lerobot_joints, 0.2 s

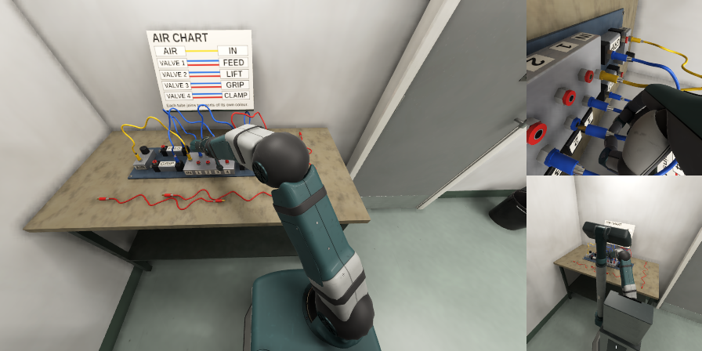R joints -38 36 89 -9 -68, 661 430 957, 83 -7 -56, 8 100 0, 0, tips 18 34 107, 19 51 108, 6 46 62. Torso joints 524. Base. Head 0 49. Camera 18 173 1473, 66 -1 -75, -1 -100 0
{"j1.pos": -37.6, "j2.pos": 36.0, "j3.pos": 89.2, "j4.pos": -8.8, "j5.pos": -67.7, "grip.pos": 0, "thumb_x.pos": 17.5, "thumb_y.pos": 34.1, "thumb_z.pos": 106.8, "index_x.pos": 19.1, "index_y.pos": 50.9, "index_z.pos": 108.3, "middle_x.pos": 6.5, "middle_y.pos": 45.6, "middle_z.pos": 62.1, "t1.pos": 523.9, "forward.pos": 0.0, "left.pos": 0.0, "turn_left.pos": 0.0, "pan.pos": -0.4, "tilt.pos": 48.6}

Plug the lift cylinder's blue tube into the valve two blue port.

{"j1.pos": -37.5, "j2.pos": 36.5, "j3.pos": 89.7, "j4.pos": -9.9, "j5.pos": -67.8, "grip.pos": 0, "thumb_x.pos": 19.4, "thumb_y.pos": 44.7, "thumb_z.pos": 100.6, "index_x.pos": 22.3, "index_y.pos": 37.8, "index_z.pos": 99.2, "middle_x.pos": 6.4, "middle_y.pos": 45.6, "middle_z.pos": 62.3, "t1.pos": 523.9, "forward.pos": 0.0, "left.pos": 0.0, "turn_left.pos": 0.0, "pan.pos": -0.5, "tilt.pos": 48.6}
